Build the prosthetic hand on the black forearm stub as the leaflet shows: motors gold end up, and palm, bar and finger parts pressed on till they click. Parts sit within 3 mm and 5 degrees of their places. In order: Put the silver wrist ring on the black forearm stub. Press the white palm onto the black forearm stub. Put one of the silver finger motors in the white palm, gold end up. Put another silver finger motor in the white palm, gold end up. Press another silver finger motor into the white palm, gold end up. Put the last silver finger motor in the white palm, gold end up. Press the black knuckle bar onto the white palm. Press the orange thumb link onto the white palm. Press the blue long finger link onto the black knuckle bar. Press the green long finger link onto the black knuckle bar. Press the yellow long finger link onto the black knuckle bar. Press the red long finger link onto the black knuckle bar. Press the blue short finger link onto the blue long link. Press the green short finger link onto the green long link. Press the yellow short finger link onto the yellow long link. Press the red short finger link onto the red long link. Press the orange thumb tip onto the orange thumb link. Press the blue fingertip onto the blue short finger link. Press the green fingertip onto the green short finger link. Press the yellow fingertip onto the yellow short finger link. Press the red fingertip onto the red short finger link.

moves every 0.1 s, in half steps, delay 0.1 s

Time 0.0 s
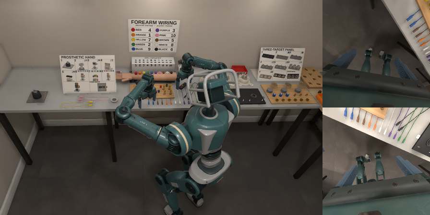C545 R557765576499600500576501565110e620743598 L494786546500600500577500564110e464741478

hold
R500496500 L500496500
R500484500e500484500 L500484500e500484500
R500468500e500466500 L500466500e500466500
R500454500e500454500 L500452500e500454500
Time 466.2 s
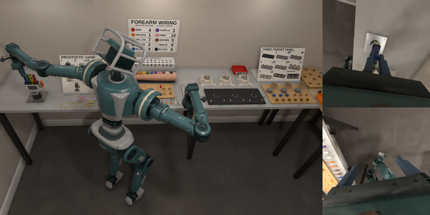C545 R561780521500600500515500401110e567733446 L270779599501600500491500600015e332731558

hold
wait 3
L500504500
L500506500
L499510499
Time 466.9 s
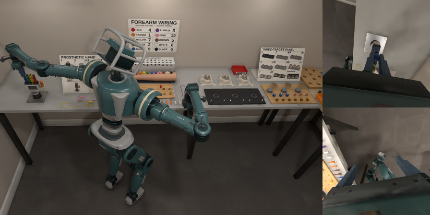C545 R561780521500600501515500401110e567733446 L270779599500600500491500600015e332731558

hold
hold
L499512501
hold
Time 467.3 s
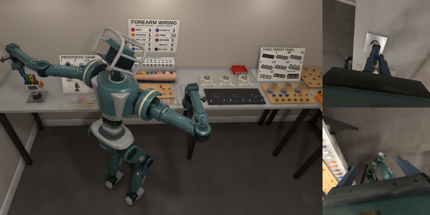C545 R561780521500600501515500401110e567733446 L270780599500600500491500600015e332731558

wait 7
L499502501
L500504500
L499506499
hold
hold
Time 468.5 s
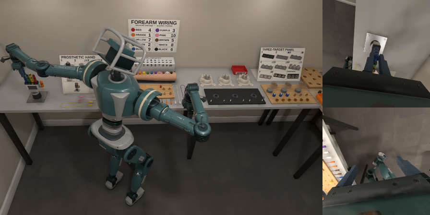C545 R561780520500600501515500401110e567733446 L270780599500600500491500600015e332731558

L500504500
hold
L500502500
hold
hold
L500500500
hold
hold
L500498500
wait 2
L500498500500500500514
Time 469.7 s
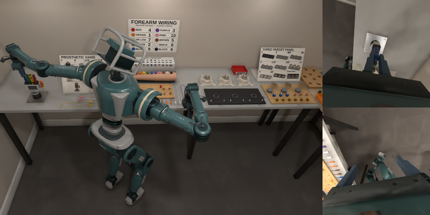C545 R561780521500600500515500401110e567733446 L270780599501600500491500600015e332731558

L500498500500500500512
hold
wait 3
L500496500
L500490500
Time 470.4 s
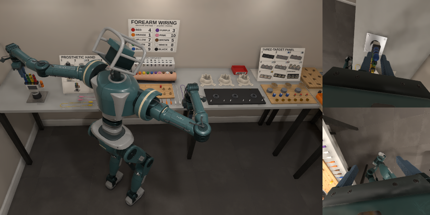C545 R561780521500600500515500401110e567733446 L270780599501600500491500600027e332731558

L500482500
L500478500
L500480500
L500482500
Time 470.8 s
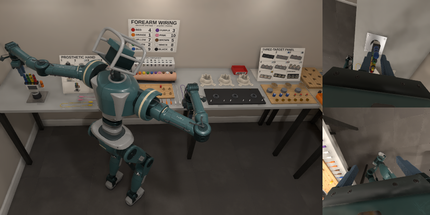C545 R561780521500600500515500401110e567733446 L270776599501600500491500600027e332729558

L503476500
L510468501
L531468506
L554474512
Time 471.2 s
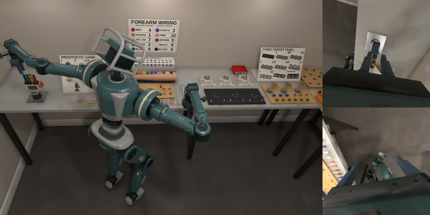C545 R561780521500600500515500401110e567733446 L271771599501600500491500600027e332726558

L573484517
L586496522e505514445
L593502523
L592504525
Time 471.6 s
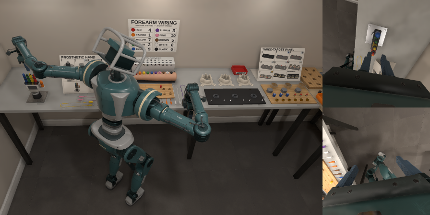C545 R561780521500600500515500401110e567732446 L285767602500600500491500600027e333726546

L593504523
L593502523
L593502523e501512490
L592502525
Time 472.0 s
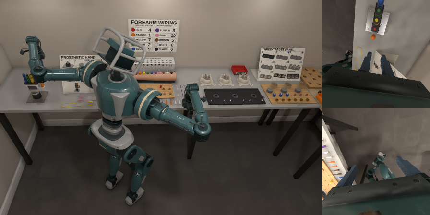C545 R561780521500600500515500401110e567732446 L305768607500600499491501600027e334728540

L595504525
L595504525
L595506527e496508516
L592508530
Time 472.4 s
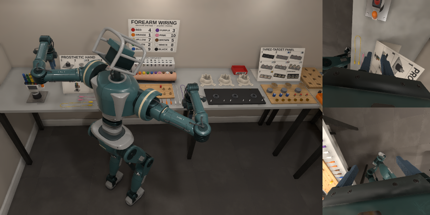C545 R561780521500600501515500401110e567732446 L327768613500600500491500600027e334730540

L590510529
L592510527
L592506527e494504542
L589506527
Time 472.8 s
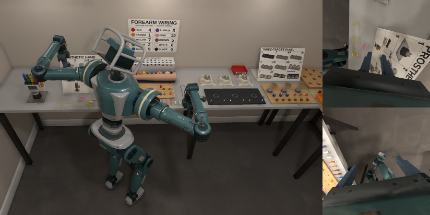C545 R561780521500600500515500401110e567732446 L344770618500600499491501600027e333729545

L592506527
L593506526e500474554
L593508520
L595510516
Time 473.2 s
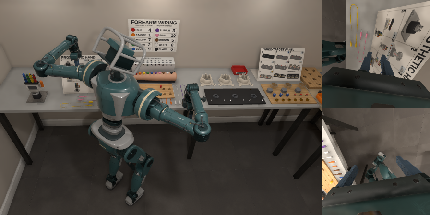C545 R561780521500600500515500401110e567733446 L364771624500600500491500600027e332727557

L593512509501506499500
L592516502500514500500
L593516495500520500500
L592516488501526499500
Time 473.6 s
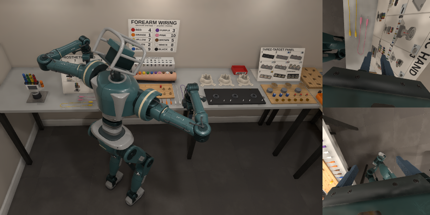C545 R561780521500600500515500401110e567733446 L384774625500600500496500600027e334726570

L591518481500528497500
L588520475499528499500
L588524472500530500500
L589524474500530500500
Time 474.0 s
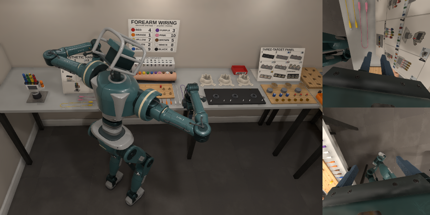C545 R561780521500600500515500401110e567733446 L403778621500600499515501599027e338728585

L589522474500528500500
L588522472499528499500
L586524474500530497500
L586528477501532499500e576526583
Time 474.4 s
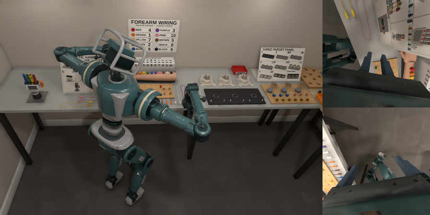C545 R561780521500600500515500401110e567733446 L422783616500600499536501593027e349733604

L584534479500526500500
L582540484500518500500
L582546489
L582550495
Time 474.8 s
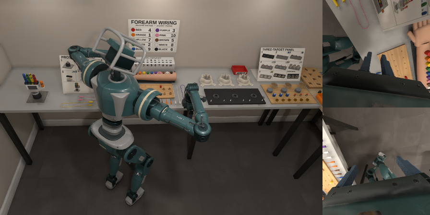C545 R561780521500600500515500401110e567733446 L440790611500600500553501585027e366739620

L579554501
L576556500
L572558502e572530519
L566560505
